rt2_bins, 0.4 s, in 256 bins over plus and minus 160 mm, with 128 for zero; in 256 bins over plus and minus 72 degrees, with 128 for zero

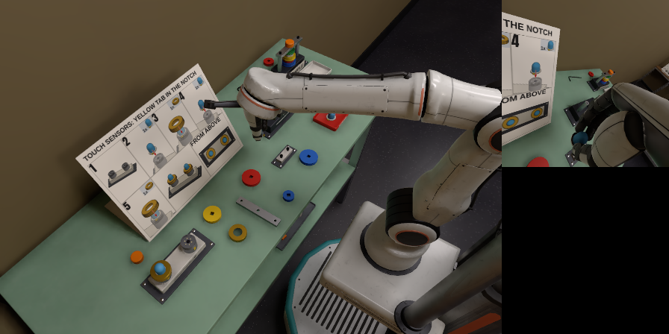R 502 17 1032, 1 -2 -100, 48 -88 2, 15, tips 22 46 176, 34 83 178, 9 81 178, -15 61 80, -31 60 73. Camera 134 556 1749, 35 -47 -81, -82 -57 -2

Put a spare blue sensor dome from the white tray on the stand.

0 128 191 122 128 128 119 255 128 128 128 128 128 128 127 127 127 128 128 128 128 128 128
